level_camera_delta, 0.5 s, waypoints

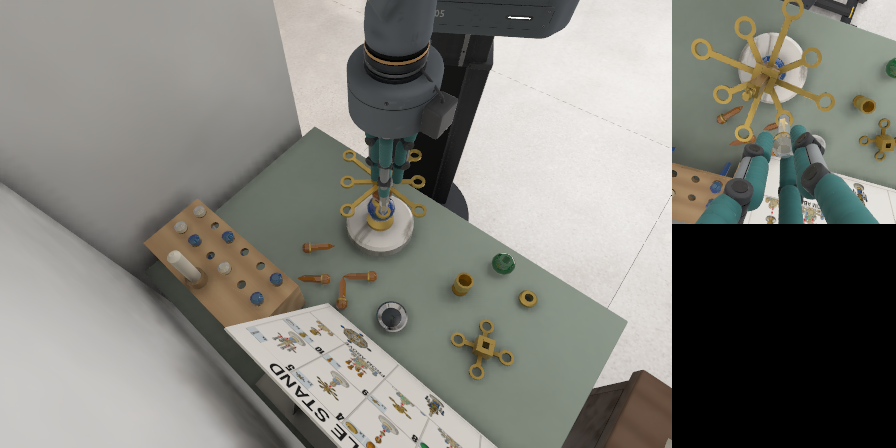R 42 453 336, 0 100 0, 95 0 31, 21. Base. Camera 706, -6 86 50, 100 7 0

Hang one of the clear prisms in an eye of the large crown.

R500518501500500500495 B500500500
